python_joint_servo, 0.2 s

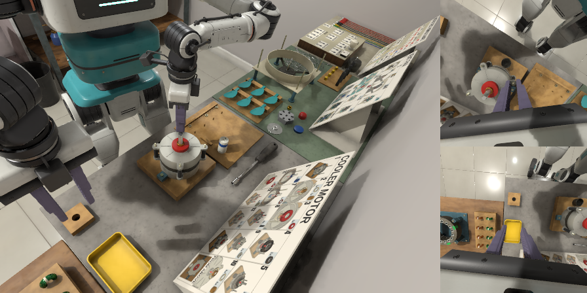R joints 102 47 -96 84 98 -94 30, 521 -287 200, 0 0 -100, -13 99 0, 39. L joints 83 20 -84 106 85 -95 137, 388 32 122, 0 0 -100, -77 63 0, 16. Torso joints 371. Base. Camera 815 -254 654, -43 48 -76, 62 77 13
right.servo_j([1.786, 0.817, -1.667, 1.473, 1.711, -1.644, 0.524])
right.gripper.move(0.039)
left.servo_j([1.452, 0.349, -1.461, 1.858, 1.481, -1.667, 2.384])
left.gripper.move(0.016)
torso.move(0.371)
base.move(0.000, 0.000, 0.000)

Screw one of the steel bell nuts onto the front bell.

right.servo_j([1.786, 0.818, -1.667, 1.474, 1.711, -1.644, 0.524])
left.servo_j([1.449, 0.356, -1.458, 1.865, 1.479, -1.662, 2.389])
left.gripper.move(0.000)
